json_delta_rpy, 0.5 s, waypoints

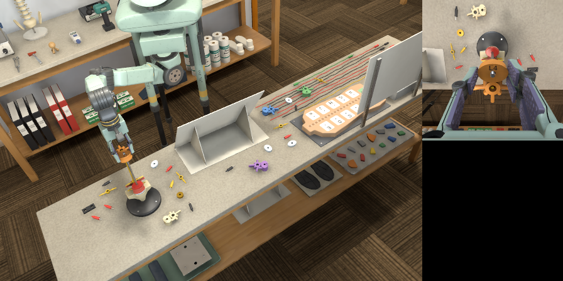R 782 -134 1080, 5 2 -100, 50 -87 0, 47. Base. Camera 1714 262 2039, -70 -5 -71, 4 99 -11

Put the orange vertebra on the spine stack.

{"arm": {"position": {"x": -6.8, "y": -4.4, "z": -78.7}, "rotation": {"roll": 19.1, "pitch": -29.8, "yaw": -5.3}, "grip": 0.36}}
